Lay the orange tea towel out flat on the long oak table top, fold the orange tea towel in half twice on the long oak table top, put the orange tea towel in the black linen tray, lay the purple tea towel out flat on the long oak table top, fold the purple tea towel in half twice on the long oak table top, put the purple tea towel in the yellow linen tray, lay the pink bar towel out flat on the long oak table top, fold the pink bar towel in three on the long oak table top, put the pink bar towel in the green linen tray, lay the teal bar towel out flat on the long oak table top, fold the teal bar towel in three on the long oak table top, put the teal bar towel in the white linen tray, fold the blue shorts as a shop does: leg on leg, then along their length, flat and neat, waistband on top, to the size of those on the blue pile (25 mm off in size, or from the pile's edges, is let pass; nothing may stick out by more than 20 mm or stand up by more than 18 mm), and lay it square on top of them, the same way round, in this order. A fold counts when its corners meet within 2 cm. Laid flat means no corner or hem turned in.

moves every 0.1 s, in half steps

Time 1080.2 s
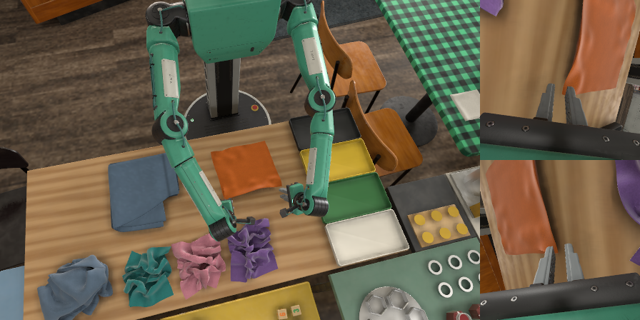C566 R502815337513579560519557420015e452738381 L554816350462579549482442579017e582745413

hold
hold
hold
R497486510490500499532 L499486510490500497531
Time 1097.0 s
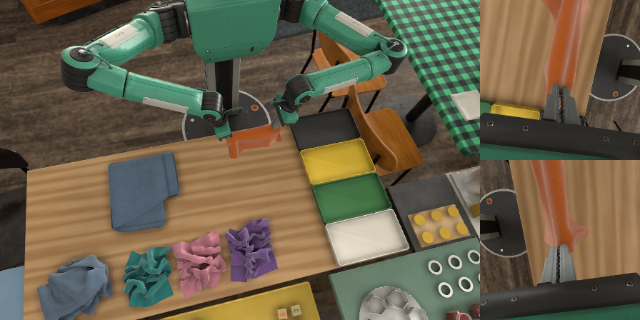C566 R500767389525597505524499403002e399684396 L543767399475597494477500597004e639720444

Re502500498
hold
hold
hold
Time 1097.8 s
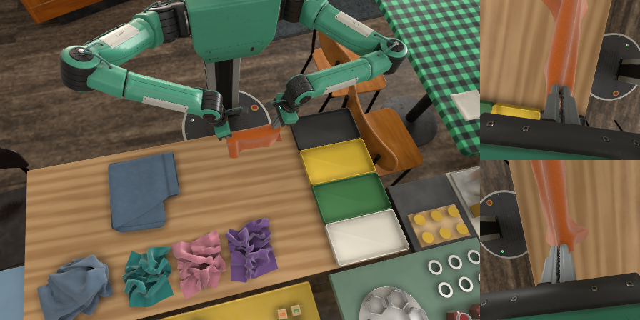C566 R500767389526597505523499403002e399683396 L543767399475597495477499597004e639720444

hold
hold
hold
hold
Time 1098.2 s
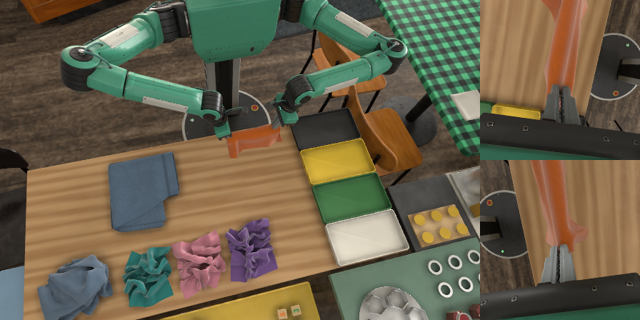C566 R500767389526597505523499403002e399683396 L543767399475597495477499597004e639720444

hold
hold
hold
hold
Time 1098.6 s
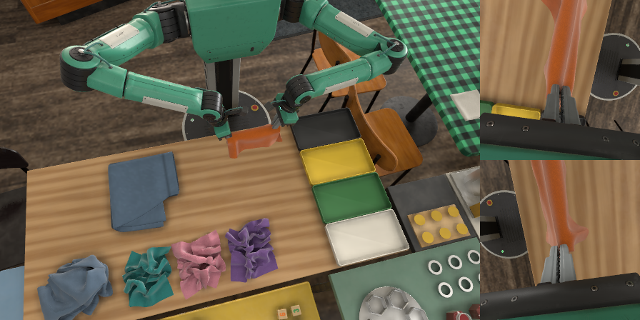C566 R500767389526597505523499403002e399683396 L543767399475597495477499597004e639720444

R500506500503498490500 L498490504501500490500
R500514500506498478500 L494480503504500482500
R498518500507500473500 L490476501504500476500
R500516502505500470500 L490478499504500476500
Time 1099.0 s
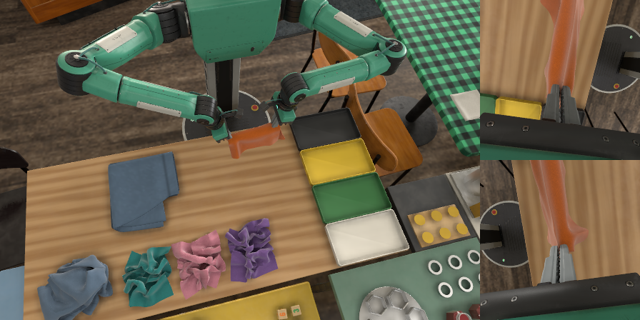C566 R501769389537592509523500403002e392690397 L542764399485599497478500597004e634715439

R506514503505500470500 L492478499504500476500
R508514505507500473500 L494476501506500478500
R506516505507500473500 L494474499506500478500e459460470
R504516502507500473500 L494476499504500478500
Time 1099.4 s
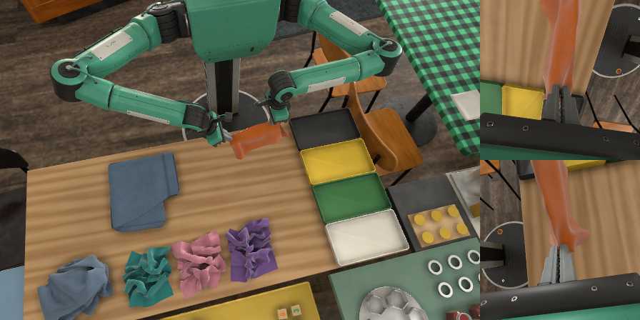C566 R502773389555582513523500403002e383702399 L540759398501600501477500597004e626708432

R504516502507500473500e471552511 L492476501504500478500
R506514503507500473500e475550512 L492476503504500478500
R512510505507500473500 L494476501504500478500e452454477
R518506506507500473500 L494476501506500478500e449438483
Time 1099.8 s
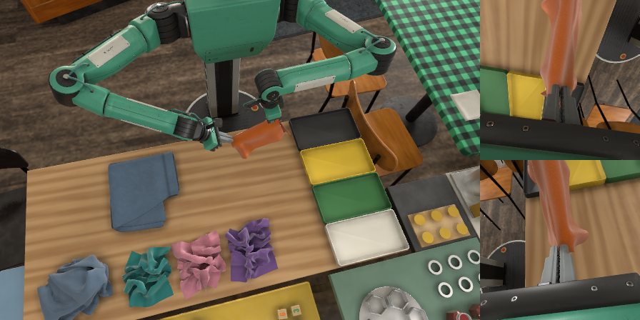C566 R503776389571568517523500403002e377712402 L538755398518598504477500597004e616699427

R522504506505500472500 L492474499504500478500e445430489
R521506508505500472500 L492476501504500478500e442434492
R521504508507500473500 L492474499504500478500e440434494
R519504508507500473500 L492474499506500478500e438438496
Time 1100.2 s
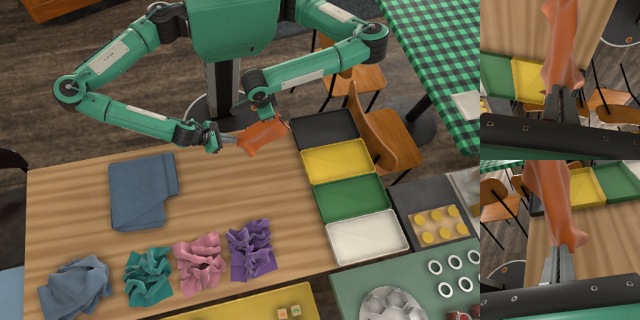C566 R507778390583552520523500403002e375725404 L536749397534594508477500597004e604684425

R521504508507500473500 L492476501506500478500e436442500
R522502506507500473500 L492474501504500478500e435444504
R521502508507500473500 L492474501504500478500e433446505
R519502508507502475500 L494476501504500480500e435452506
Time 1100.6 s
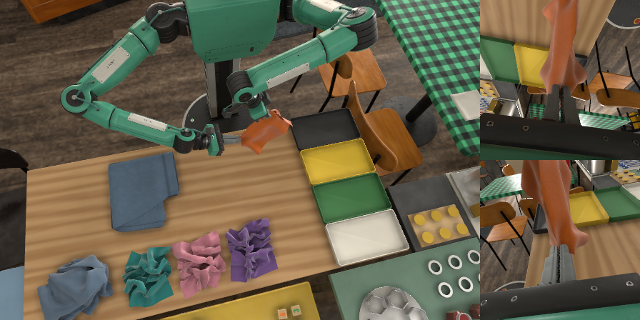C566 R511779391592533522524500403002e375740406 L534744397548587512477500597004e590671426

R512502505504502482500 L496484502503500488500e457472504
L500492502500502496500
hold
hold
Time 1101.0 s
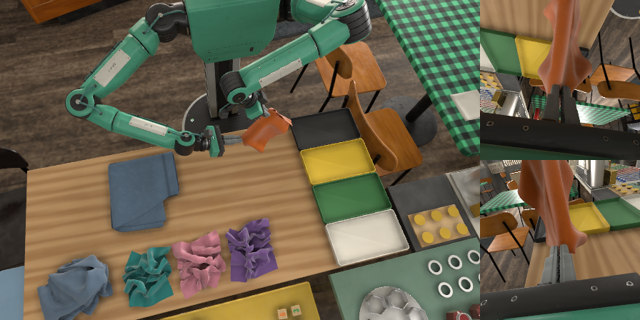C566 R513779392594525522523500403002e375746408 L534742397553584512478500597004e585667427

R502498502
hold
hold
hold
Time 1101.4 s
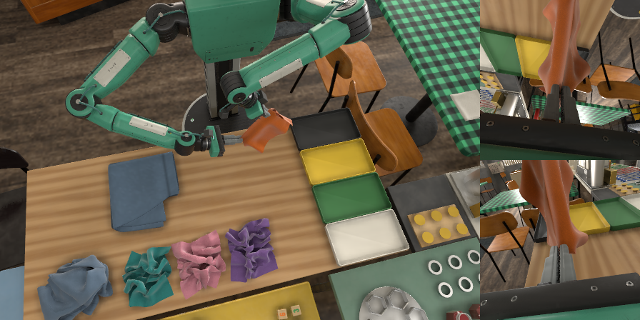C566 R513779391594526522523500403002e375746408 L533742397553584512478500597004e585667427

hold
hold
hold
hold
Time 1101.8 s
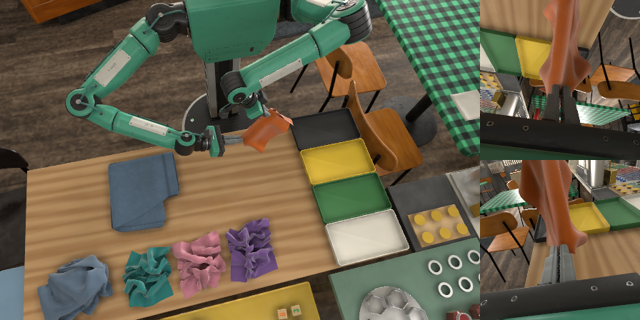C566 R513779391594526522523500403002e375746408 L534742397553584512478500597004e585667427

hold
hold
hold
hold
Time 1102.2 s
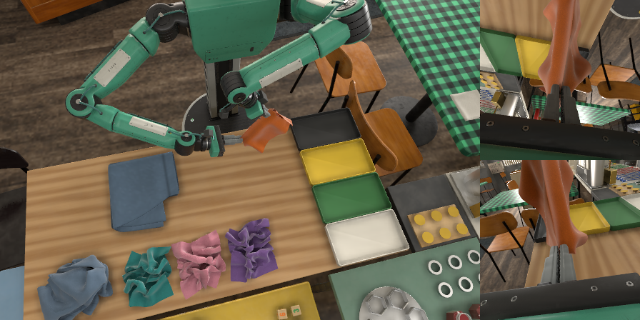C566 R513779391594526522523500403002e375746408 L533742397553584512478500597004e585667427

hold
hold
R502498502500500500540
R502498502500500500540
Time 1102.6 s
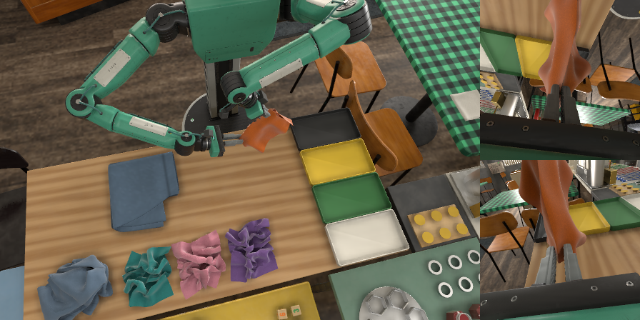C566 R513779391594526522523500403023e375746408 L533742397553584512478500597004e585667427

R502498502500500500532
hold
hold
hold
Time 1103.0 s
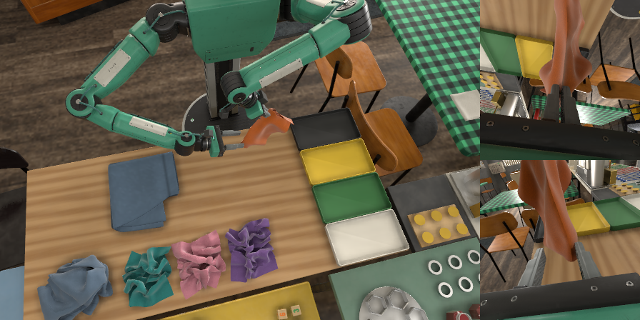C566 R513779391594525522523500403044e375746408 L534742397553584512478500597004e585667427

hold
hold
hold
hold
